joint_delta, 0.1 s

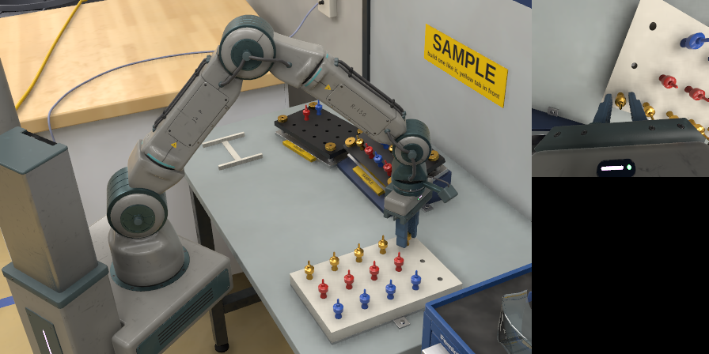R joints 42 35 -14 97 10 50 32, 386 -420 853, 0 0 -100, -100 4 0, 29. Torso joints 434. Base. Camera -667 -939 1782, 64 53 -55, 60 -80 -7

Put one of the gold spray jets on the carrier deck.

R500500500500500500500471
